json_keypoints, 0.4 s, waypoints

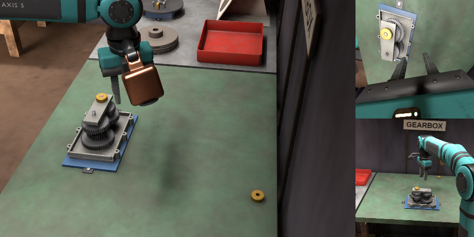R 648 -205 987, 0 0 -100, 98 -18 0, 44. Camera 379 -986 1563, 35 70 -62, 89 -46 -1
{"arm": {"points": [648.2, -205.4, 1106.5, 616.8, -199.5, 986.6, 679.3, -210.8, 986.4]}}

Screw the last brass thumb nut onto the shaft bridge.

{"arm": {"points": [667.9, -243.6, 1106.5, 637.7, -252.2, 986.4, 697.9, -231.9, 986.6]}}
